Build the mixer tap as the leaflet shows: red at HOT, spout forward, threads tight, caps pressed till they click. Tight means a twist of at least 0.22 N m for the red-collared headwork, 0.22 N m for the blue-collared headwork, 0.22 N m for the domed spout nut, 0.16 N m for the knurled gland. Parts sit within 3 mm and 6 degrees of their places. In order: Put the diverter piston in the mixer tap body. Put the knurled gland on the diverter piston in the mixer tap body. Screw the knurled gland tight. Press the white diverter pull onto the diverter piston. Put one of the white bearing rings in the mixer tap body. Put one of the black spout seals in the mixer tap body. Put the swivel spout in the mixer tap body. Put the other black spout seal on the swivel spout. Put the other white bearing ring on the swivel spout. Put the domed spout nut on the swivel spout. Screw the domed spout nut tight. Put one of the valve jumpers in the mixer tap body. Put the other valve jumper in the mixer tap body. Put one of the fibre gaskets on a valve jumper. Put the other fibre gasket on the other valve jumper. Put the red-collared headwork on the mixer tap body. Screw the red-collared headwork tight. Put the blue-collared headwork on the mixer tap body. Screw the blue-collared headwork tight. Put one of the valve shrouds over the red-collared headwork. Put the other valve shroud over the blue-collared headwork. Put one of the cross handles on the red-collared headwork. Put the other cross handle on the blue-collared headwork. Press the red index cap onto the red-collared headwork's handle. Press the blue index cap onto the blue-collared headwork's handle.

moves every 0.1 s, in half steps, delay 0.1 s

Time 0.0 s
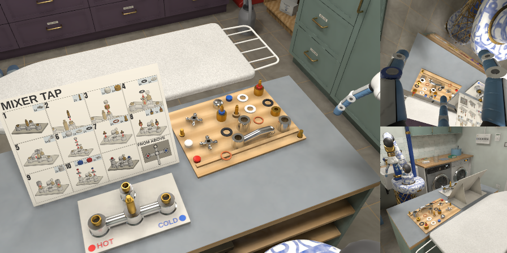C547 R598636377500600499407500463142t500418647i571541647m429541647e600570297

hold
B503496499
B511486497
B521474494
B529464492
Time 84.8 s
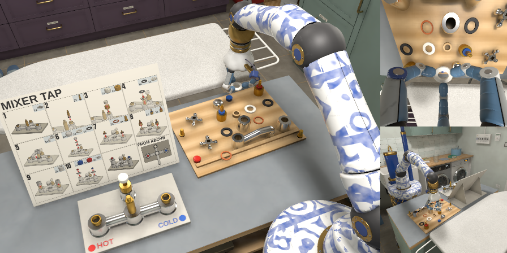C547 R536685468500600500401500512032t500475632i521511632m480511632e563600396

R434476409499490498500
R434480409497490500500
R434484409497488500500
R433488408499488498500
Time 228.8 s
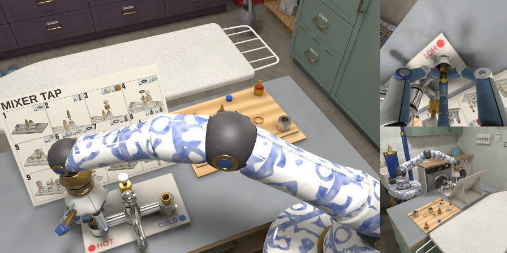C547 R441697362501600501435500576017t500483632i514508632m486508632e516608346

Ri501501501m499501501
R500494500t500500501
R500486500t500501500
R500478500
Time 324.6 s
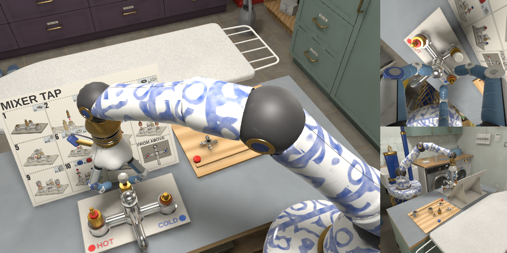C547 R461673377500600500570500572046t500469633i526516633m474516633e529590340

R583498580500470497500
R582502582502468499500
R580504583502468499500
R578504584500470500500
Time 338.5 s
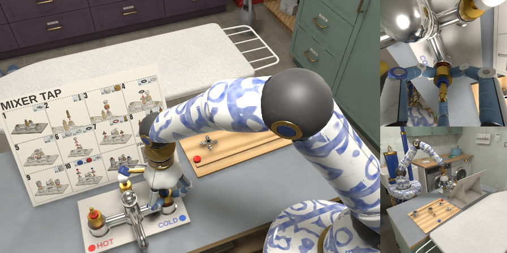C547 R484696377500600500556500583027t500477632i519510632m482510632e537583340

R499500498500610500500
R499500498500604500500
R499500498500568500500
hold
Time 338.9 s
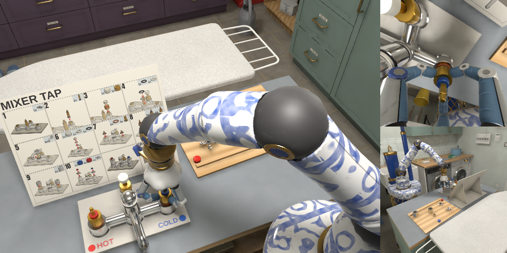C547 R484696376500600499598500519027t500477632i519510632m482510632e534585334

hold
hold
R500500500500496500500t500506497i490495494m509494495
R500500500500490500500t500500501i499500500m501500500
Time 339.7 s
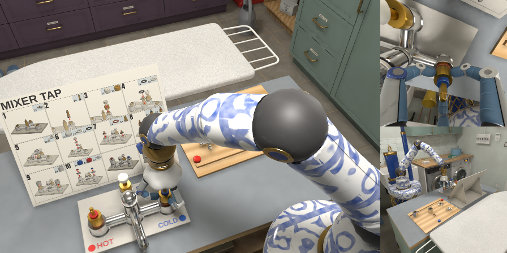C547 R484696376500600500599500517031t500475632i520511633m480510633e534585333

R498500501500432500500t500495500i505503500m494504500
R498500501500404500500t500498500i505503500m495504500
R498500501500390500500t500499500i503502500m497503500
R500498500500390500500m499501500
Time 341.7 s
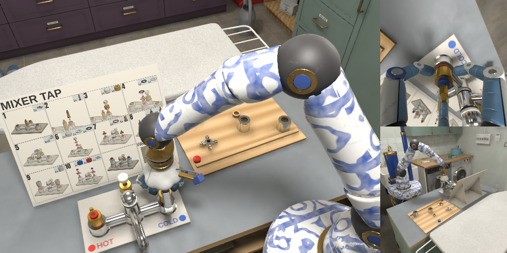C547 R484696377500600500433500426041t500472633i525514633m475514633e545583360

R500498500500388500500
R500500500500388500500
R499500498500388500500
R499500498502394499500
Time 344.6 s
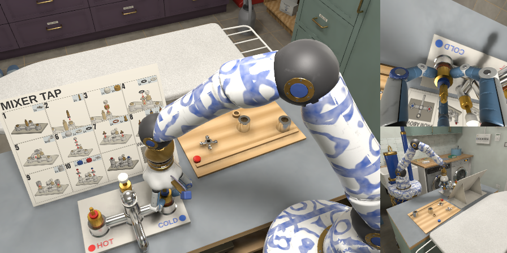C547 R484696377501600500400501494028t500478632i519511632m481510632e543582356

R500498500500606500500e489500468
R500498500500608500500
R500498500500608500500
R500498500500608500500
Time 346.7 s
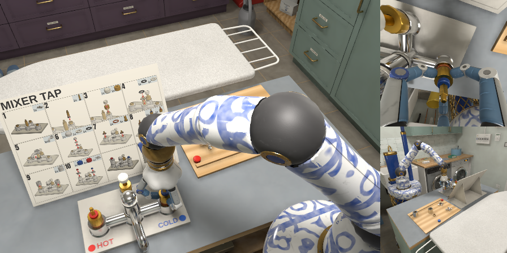C547 R484696376500600500600500507028t500478632i518511632m481510632e533586333

R500500500500488500500i501500500m499500500
R500500500500484500500t500498500i502500500m499501500
R500500500500476500500t500498500i502501499m499501499
R500500500500462500500t500495500i504502499m496503499
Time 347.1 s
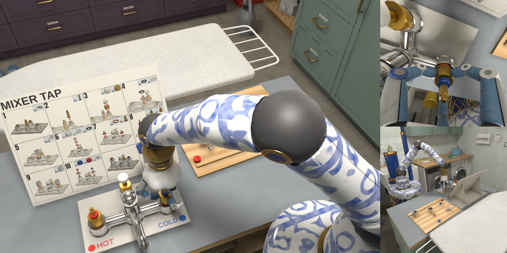C547 R484696376500600500599500515031t500477632i520512633m479511633e533586333

R500500500500434500500i504502500m496504499
R501500502500406500500m497503500
R500500500500390500500t500498501m499501501
R500498500500388500500
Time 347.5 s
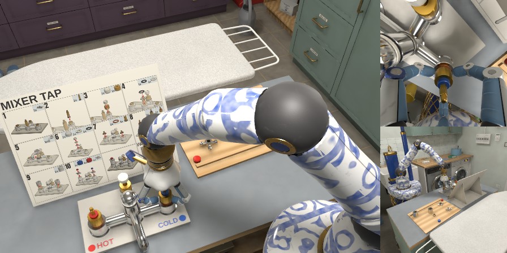C547 R484696376500600500582500558040t500472632i524514632m476514632e535585337

R500498500500388500500
R500500500500388500500
R500500500500388500500
R501498502500388500500
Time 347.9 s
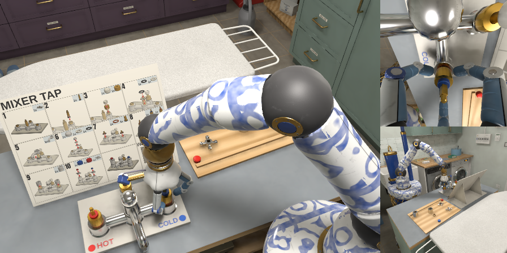C547 R484696376500600500514500599042t500471633i524514632m475514633e538583343

R502498499499388498500
R500500500499386498500e509498523
R500500500500388500500
R500500500498388501500
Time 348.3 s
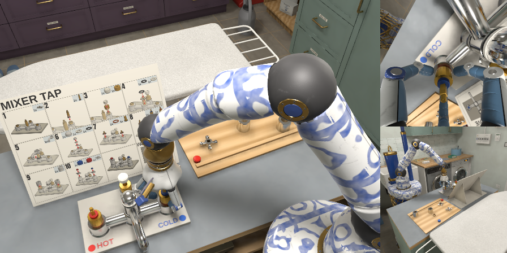C547 R484696376501600500437500578042t500471633i524514632m475514633e540582349

R498500497500388500500
R500500500500388500500
R501498502500390500500
R501498502500388500500
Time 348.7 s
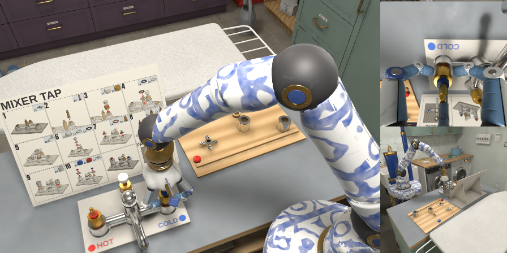C547 R484696376500600500400500508041t500471633i524514632m475514633e543582354

R499500498500388500500
R500500500500388500500
R502500499500388500500e506504522
R502500499500388500500
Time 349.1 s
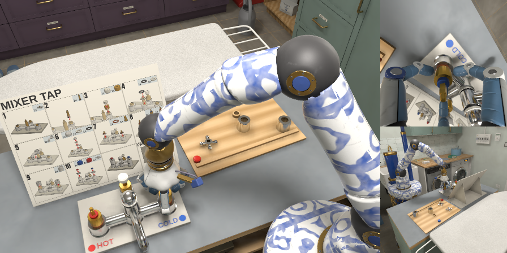C547 R484696377500600500426500433042t500471633i524514632m475514633e545583360

R500500500500388500500
R501500502500388500500
R499500498500388500500
R499500498500394500500
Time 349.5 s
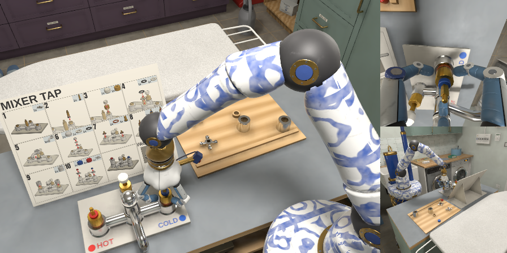C547 R484696377500600500498500400041t500471633i524514632m476513633e547584366

R500498500500432500500
hold
hold
R500500500500500500500
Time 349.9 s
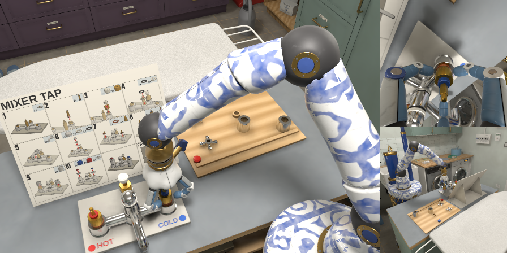C547 R484696377501600500547500412041t500471633i524514632m476514633e548585370

hold
hold
Rt500504500i498499501m503499500
Rt500506500i496498501m504497500
Rt500506500i496497500m504497500
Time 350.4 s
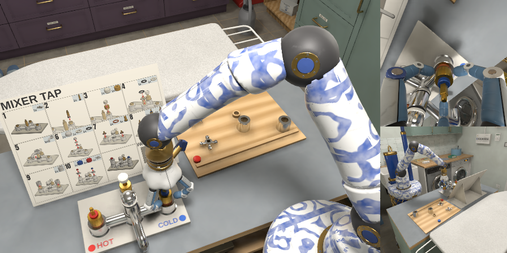C547 R484696377501600500547500412038t500473633i524514633m477514633e548585370

Ri495497500m504497500
Rt500503500i495497500m505498500
Rt500500498i497498498m504498498
Rt500506495i490494493m510494493
Rt500511492i484491487m516491487
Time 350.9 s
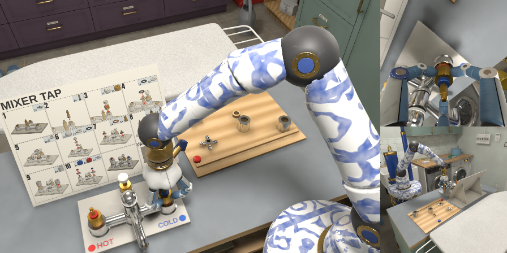C547 R484696377501600500547500412030t500477633i520511633m481511633e548585370

R500500500500504500500t500512493i482490487m518490487
R500498500500516500500m517490488
R500498500500532500500
R500498500500552500500
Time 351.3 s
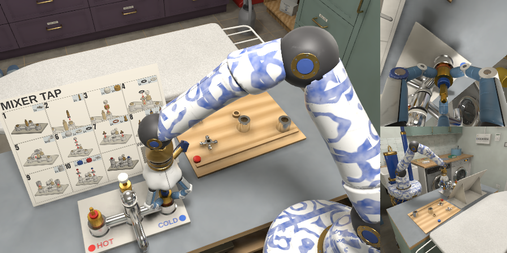C547 R484696377501600500540500408028t500478631i519511632m481510632e548585370

R500498500500570500500
R500498500500588500500
R500498500500600500500
R500498500500606500500
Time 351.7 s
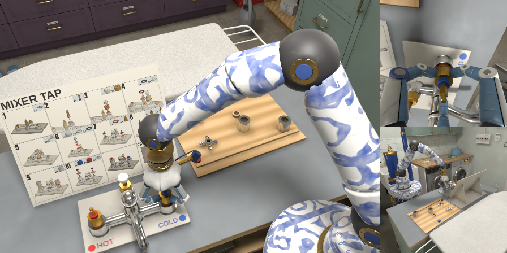C547 R484696377501600501487501401028t500478631i519511632m481510632e547584366

R500498500500610500500
R500498500500608500500
R500498500500608500500
R500498500500608500500
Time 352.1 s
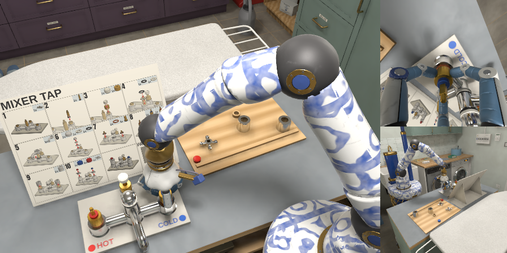C547 R484696377501600501420501440028t500478632i519511632m481510632e545583360

R500498500500608500500e489498468
R500498500500608500500
R500498500500608500500
R500498500500608500500
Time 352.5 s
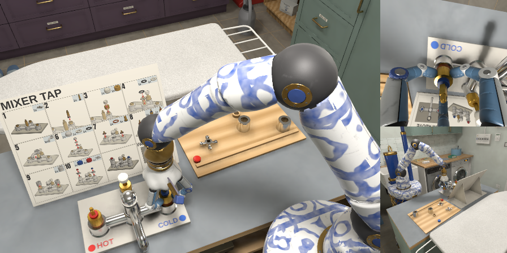C547 R484696377501600500401501513028t500478632i519511632m481510632e542583354

R500498500501608502500
R500498500501606502500
R500498500500608500500
R500498500500608500500
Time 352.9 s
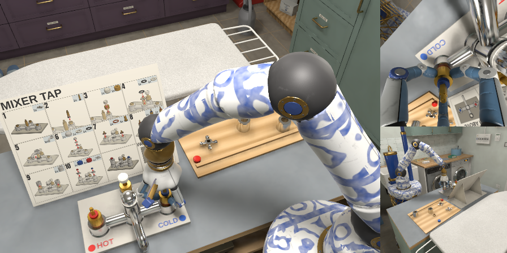C547 R484696376501600500439500579028t500478632i518511632m481510632e540583349

R500500500500608500500
R500500500500608500500i485489488
R500498500500608500500
R499500498502608499500e487504465
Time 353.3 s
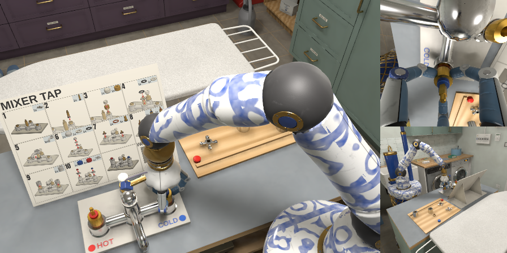C547 R484696376501600499513501599028t500478632i518511632m481510632e538583344

R499500498502608499500
R499500498502608499500
R500500500500608500500
R500500500500608500500
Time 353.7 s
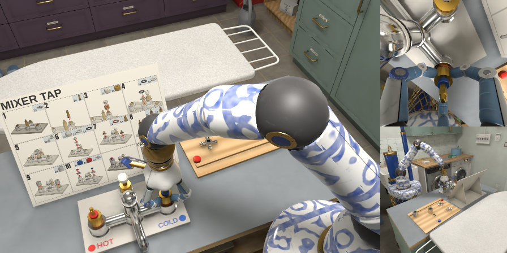C547 R484696376501600499579500561028t500478632i519511632m481510632e535585338

R500500500502602499500
R499500498502564499500
hold
R500498500500504500500
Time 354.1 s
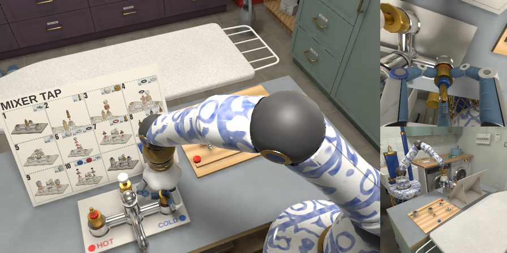C547 R484696376500600500600500507028t500478632i519511632m481510632e533586333

hold
hold
R500498500500494500500t500509495i488491491m513492491
R500498500500490500500t500503499i495497498m505497498
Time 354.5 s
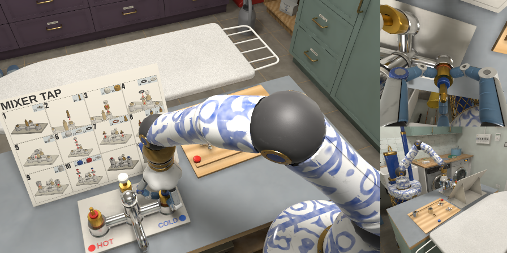C547 R484696376500600500600500507028t500478632i519511632m481510632e533586333

R499498498500488500500t500499500i501500500m500501500
R499500498500484500500m499501500
R500500500500476500500t500498500i502500500m499501500
R500500500500462500500t500497500i502500500m498501500
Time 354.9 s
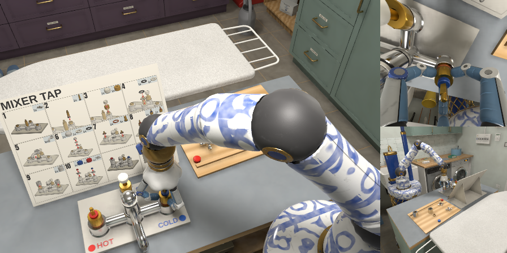C547 R484696376500600500598500517031t500477632i520512632m479511632e534586334

R501500502500434500500t500495500i504502500m496503500
R500500500500404500500
R500500500500390500500
R500498500500388500500
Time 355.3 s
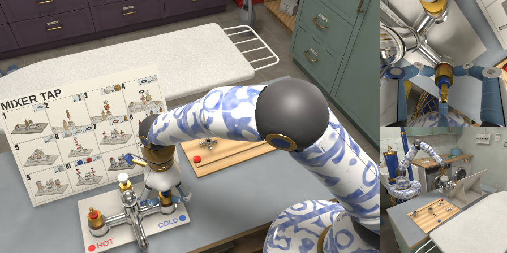C547 R484697376500600500575500566040t500472632i524514633m476513632e535585337

R501498502500388500500t500500501e509494523
R501500502500388500500m500501500
R500500500500388500500
R500500500500386500500
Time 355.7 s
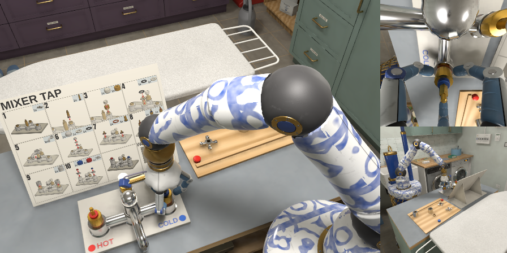C547 R484697376500600500504500600041t500472633i525514633m476514632e537583343

R500498500500388500500
R500500500500388500500
R500500500500388500500
R500500500500388500500
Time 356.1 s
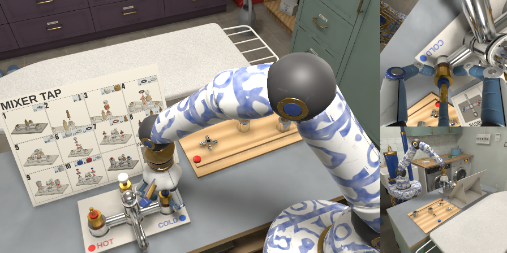C547 R484697377500600501430500571041t500472633i524514633m476514632e540582349

R498498497500388500500
R500498500499388498500
R501500502499386498500
R500500500500388500500
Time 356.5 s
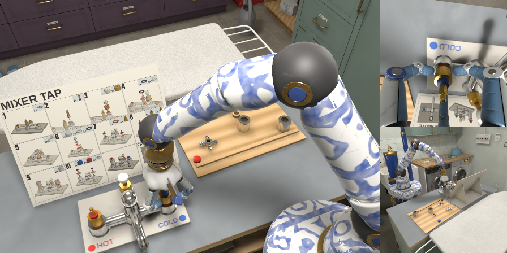C547 R484696377501600500400501498041t500472633i525514633m476514632e542582355

R502500499500390500500e509502519
R502500499500390500500
R500500500500388500500
R500500500500386500500
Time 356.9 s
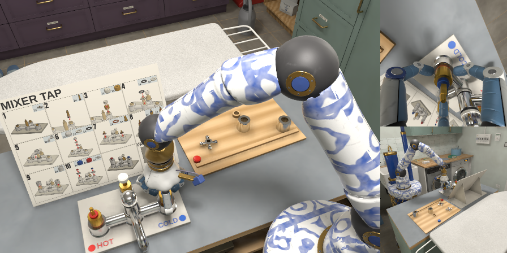C547 R484697376501600500433501426041t500472633i525514633m476514632e544583359

R500500500500388500500
R500498500500388500500
R499498498500386500500
R499500498500394500500
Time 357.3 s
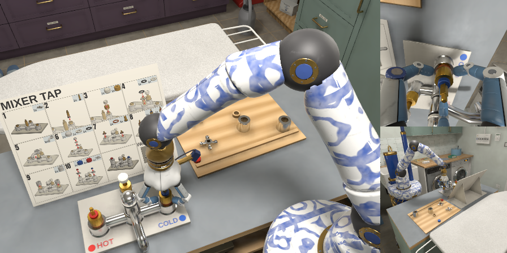C547 R484696377501600500508500400041t500472633i525514633m476514632e547584366

R500500500500434500500
R500500500500474500500
hold
hold
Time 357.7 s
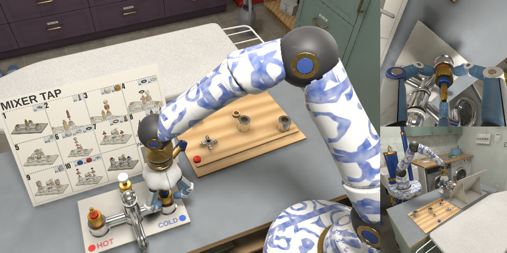C547 R484697377501600501547500412041t500472633i525514633m476514632e548585370

Rt500503500i498499500m502499500
Rt500506500i496498500m504497500
Ri496498500
Rt500504500i496498500m504497500
Rt500498500i496497500m504498500
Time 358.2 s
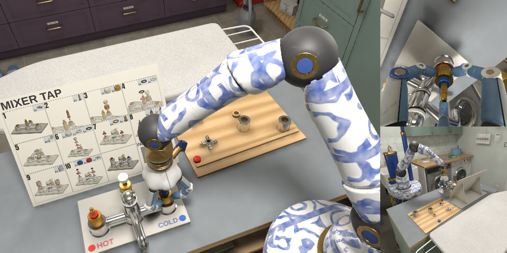C547 R484697377501600501547500412033t500476633i522513633m479512633e548585370

Ri500500499m504498500
Rt500504497i493496496m506497496
R501500502t500510494i486492491m513493491
Rt500512493i483491489m515492489
Rt500508496i487493492m512493492
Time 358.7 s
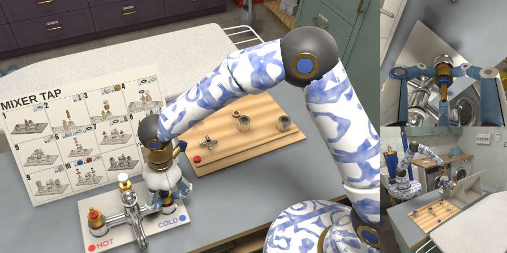C547 R484697377501600501547500412029t500477632i520511632m481510632e548585370

R500498500500504500500t500509495i486492491m514493491
R500498500500516500500t500510494i484490489m516492489
R501498502500532500500t500510495i485491490m514492490
R501498502500552500500t500508496i487493492m512494492
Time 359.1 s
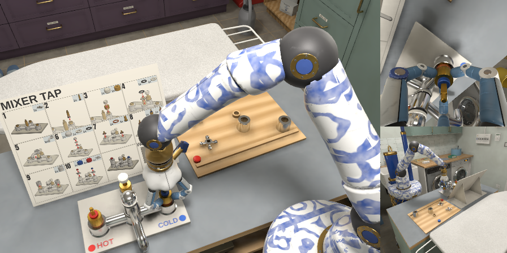C547 R484697377501600501540500408028t500478631i520511632m482510632e548585370

R501498502500570500500
R501498502500590500500t500509495i486492490m514493491
R502498499500604500500t500510494i484491489m515492490
R502498499500610500500t500512493i482490487m517491488
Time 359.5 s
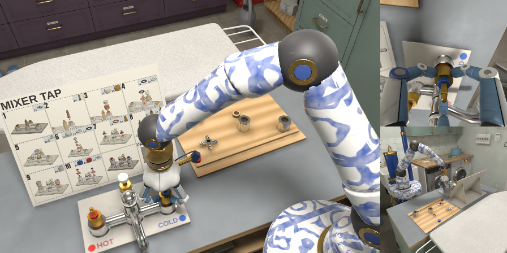C547 R484697377501600501485501401028t500478632i519511632m482510632e546584366

R502498499500612500500
R502498499500614500500
R502498499500612500500e490494465
R502498499500612500500
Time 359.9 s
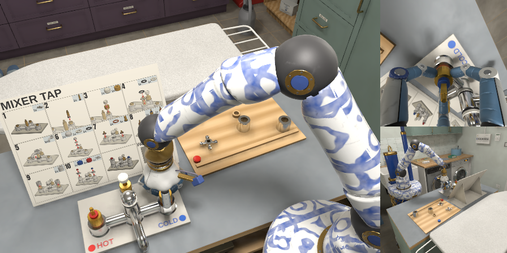C547 R484697377501600500418501443028t500478632i519511632m482510632e544583360

R502498499500614500500
R502498499500612500500
R500498497500612500500
R500498497500614500500
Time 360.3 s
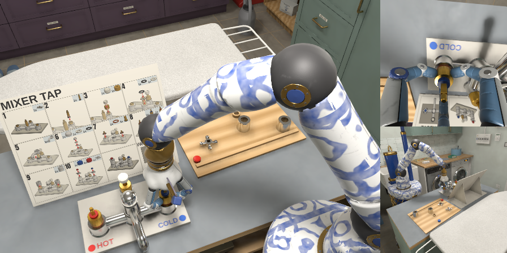C547 R484697377501600500402501521028t500478632i519512632m482510632e542583354

R499498498501614502500
R499498498502614499500
R499498498500612500500
R499498498500612500500
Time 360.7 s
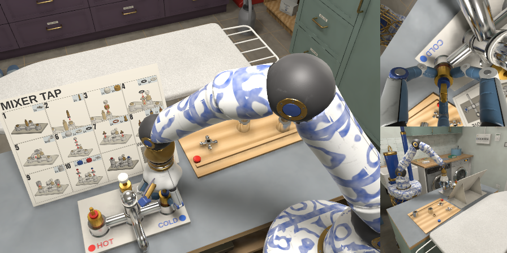C547 R484697377501600500449501586028t500478632i519512632m481510632e540583349

R499498498500612500500
R499498498502614499500
R499498498502614499500
R499498498502612499500e486508463
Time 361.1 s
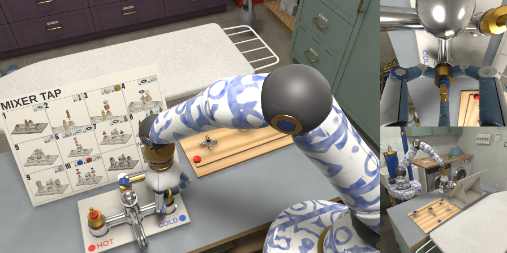C547 R484697376501600500527500596028t500479631i521508632m484513632e537583343

R498498501501606502500i480494487m514486488
R498498501501568502500i479497487m512483488
R500498500500528500500i478500487m510480488
Ri478503488m509478489
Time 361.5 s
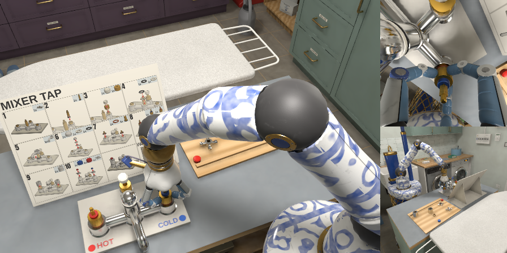C547 R484697376500600500577500564028t500479631i521503631m486519631e535585338

Ri478504488m509477488
Rt500508496i483501491m509483491
Rt500503499i494500498m503495498
Rt500499500i501500500m500501500
R502500499t500498500i501501500m499501500
Rt500498500i502501500m498501500
